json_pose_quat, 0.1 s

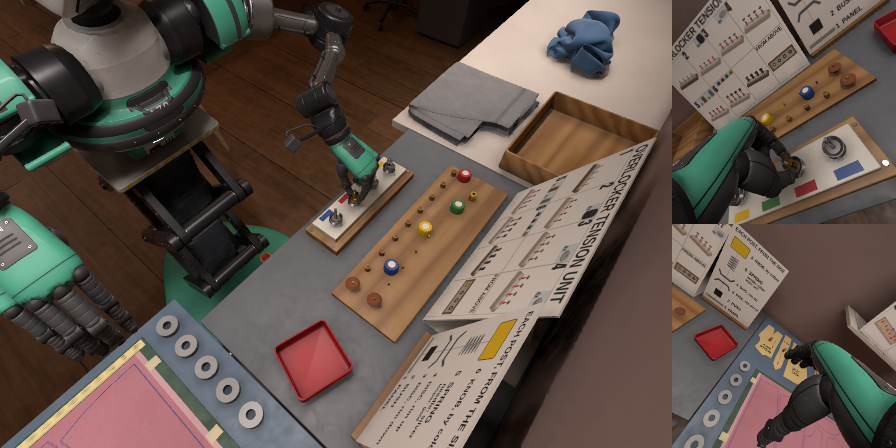R 451 -281 1122, 0 0 -100, 100 0 0, 96, tips 15 -12 123, 21 106 124, 4 106 125, -13 107 122, -28 104 102. L 459 199 873, 1 0 -100, -100 -8 -1, 4, tips 16 -33 124, 16 -59 126, 7 -45 63, -10 -43 56, -22 -41 51. Base. Camera 793 -237 1525, -39 43 -81, 76 65 -3
{"right": {"position": [0.451, -0.281, 1.122], "rotation": [0.000, -0.707, -0.707, 0.000], "gripper": 0.096, "thumb": [0.015, -0.012, 0.123], "index": [0.021, 0.106, 0.124], "middle": [0.004, 0.106, 0.125], "ring": [-0.013, 0.107, 0.122], "little": [-0.028, 0.104, 0.102]}, "left": {"position": [0.459, 0.199, 0.873], "rotation": [0.002, -0.736, 0.677, -0.003], "gripper": 0.004, "thumb": [0.016, -0.033, 0.124], "index": [0.016, -0.059, 0.126], "middle": [0.007, -0.045, 0.063], "ring": [-0.010, -0.043, 0.056], "little": [-0.022, -0.041, 0.051]}, "base": [0.000, 0.000, 0.000]}

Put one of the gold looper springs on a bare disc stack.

{"right": {"position": [0.452, -0.281, 1.122]}, "left": {"position": [0.459, 0.199, 0.872], "thumb": [0.016, -0.032, 0.124], "index": [0.016, -0.060, 0.126], "ring": [-0.011, -0.043, 0.056], "little": [-0.021, -0.041, 0.051]}}
